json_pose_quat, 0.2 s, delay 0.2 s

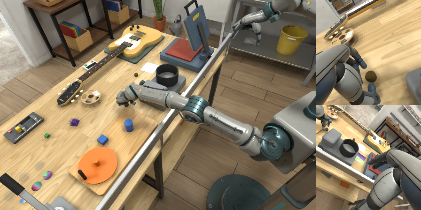R 432 -1 1282, 0 0 -100, 94 33 0, 93, tips 15 -10 122, 24 103 119, 6 105 123, -8 32 79, -18 32 71. L 732 485 892, 12 -19 -97, -84 -54 1, 17, tips 16 -22 107, 17 -73 105, 6 -36 85, -8 -31 77, -18 -32 69. Camera -66 728 1782, 58 -32 -75, -53 -85 -4
{"right": {"position": [0.432, -0.001, 1.282], "rotation": [0.001, -0.580, -0.815, 0.000], "gripper": 0.093, "thumb": [0.015, -0.010, 0.122], "index": [0.024, 0.103, 0.119], "middle": [0.006, 0.105, 0.123], "ring": [-0.008, 0.032, 0.079], "little": [-0.018, 0.032, 0.071]}, "left": {"position": [0.732, 0.485, 0.892], "rotation": [0.057, 0.872, -0.475, 0.098], "gripper": 0.017, "thumb": [0.016, -0.022, 0.107], "index": [0.017, -0.073, 0.105], "middle": [0.006, -0.036, 0.085], "ring": [-0.008, -0.031, 0.077], "little": [-0.018, -0.032, 0.069]}}

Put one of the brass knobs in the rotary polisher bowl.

{"right": {"position": [0.433, 0.000, 1.281], "middle": [0.005, 0.105, 0.123], "ring": [-0.009, 0.031, 0.079], "little": [-0.018, 0.033, 0.070]}, "left": {"position": [0.735, 0.489, 0.867], "rotation": [0.052, 0.862, -0.497, 0.082], "gripper": 0.025, "thumb": [0.016, -0.017, 0.107], "index": [0.017, -0.079, 0.105], "middle": [0.007, -0.036, 0.087], "ring": [-0.008, -0.031, 0.078], "little": [-0.018, -0.032, 0.071]}}
